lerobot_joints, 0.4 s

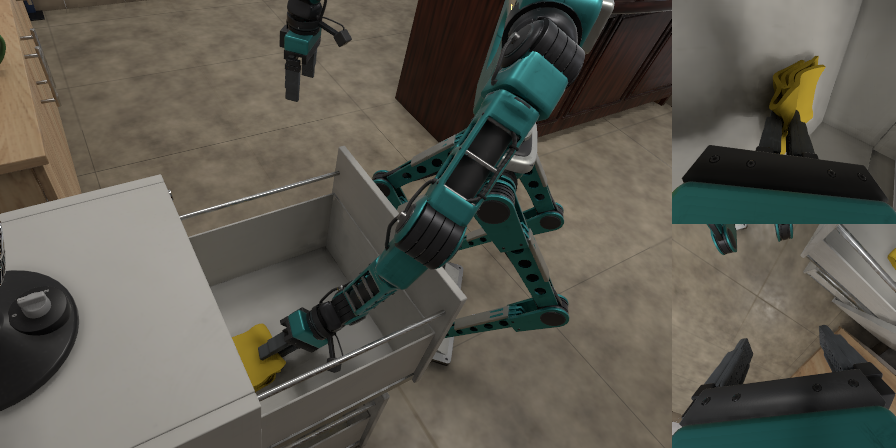R joints 92 0 -101 71 -84 81 -109, 469 62 750, 0 0 -100, 0 100 0, 94. L joints 26 51 -100 60 -35 -43 67, 360 517 399, 66 41 -63, 54 33 77, 13. Torso joints 30. Camera 195 942 1326, 11 -66 -74, -95 -28 11
{"right_j1.pos": 92.1, "right_j2.pos": -0.2, "right_j3.pos": -100.8, "right_j4.pos": 71.1, "right_j5.pos": -84.5, "right_j6.pos": 80.5, "right_j7.pos": -109.4, "right_grip.pos": 100, "left_j1.pos": 25.7, "left_j2.pos": 51.4, "left_j3.pos": -100.1, "left_j4.pos": 59.6, "left_j5.pos": -34.6, "left_j6.pos": -42.8, "left_j7.pos": 66.9, "left_grip.pos": 14, "t1.pos": 30.0}

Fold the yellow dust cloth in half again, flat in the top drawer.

{"right_j1.pos": 91.5, "right_j2.pos": -0.1, "right_j3.pos": -99.9, "right_j4.pos": 70.2, "right_j5.pos": -83.1, "right_j6.pos": 80.7, "right_j7.pos": -109.5, "right_grip.pos": 100, "left_j1.pos": 27.0, "left_j2.pos": 54.2, "left_j3.pos": -100.1, "left_j4.pos": 63.8, "left_j5.pos": -32.9, "left_j6.pos": -41.7, "left_j7.pos": 64.3, "left_grip.pos": 12, "t1.pos": 30.0}
